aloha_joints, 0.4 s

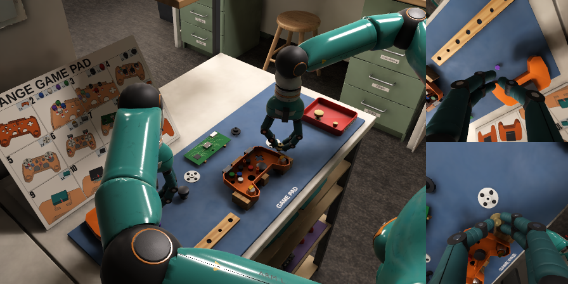R joints 122 70 -87 108 -77 82 32, 494 -179 48, 0 0 -100, -86 -52 0, 10, tips 0 -13 146, 12 14 147, -12 13 146. L joints 127 63 -88 84 -73 90 97, 574 189 105, 0 0 -100, 65 76 0, 2, tips 0 10 145, 12 -9 147, -12 -9 147. Torso joints 380. Base. Camera 147 525 720, 47 -58 -66, -78 -63 0
[2.217, 1.102, -1.528, 1.473, -1.269, 1.572, 1.695, 0.02, 0.000, 0.010, 0.145, 0.012, -0.009, 0.147, -0.012, -0.009, 0.147, 2.130, 1.227, -1.525, 1.884, -1.341, 1.439, 0.553, 0.08, 0.000, -0.013, 0.146, 0.012, 0.014, 0.147, -0.012, 0.013, 0.146, 0.380, 0.000, 0.000, 0.000]

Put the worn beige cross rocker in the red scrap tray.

[2.217, 1.101, -1.528, 1.473, -1.269, 1.572, 1.695, 0.02, 0.000, 0.010, 0.145, 0.012, -0.009, 0.147, -0.012, -0.010, 0.146, 2.188, 1.315, -1.475, 1.874, -1.270, 1.540, 0.537, 0.00, 0.000, -0.010, 0.145, 0.012, 0.010, 0.146, -0.012, 0.010, 0.145, 0.380, 0.000, 0.000, 0.000]
